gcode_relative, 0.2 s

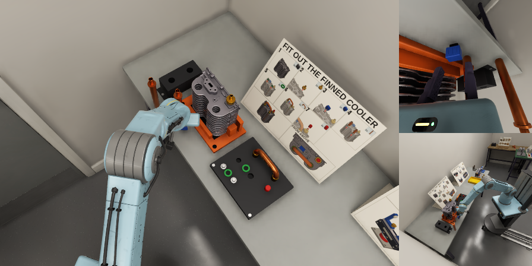R 696 87 63, 33 10 -94, -28 96 0, 42. Base. Camera 233 -139 1081, 40 12 -91, 30 -95 0

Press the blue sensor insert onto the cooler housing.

G91 G1 X-0.7 Y-1.2 Z-1.2
